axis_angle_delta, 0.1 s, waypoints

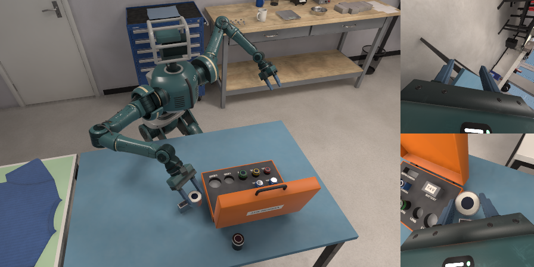R 571 -390 946, 67 5 -74, 8 -100 0, 55. L 357 523 918, 71 0 -71, 71 -1 71, 60. Base. Camera 1025 -789 1857, -52 51 -69, 71 70 -3

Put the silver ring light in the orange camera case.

right position: -1.4 6.2 -0.1; rotation: -0.01 0.00 1.00 8.5; gripper: 4.7
left position: 0.0 0.0 -0.1; rotation: -0.06 1.00 -0.03 0.3
base: 0.0 0.0 0.0
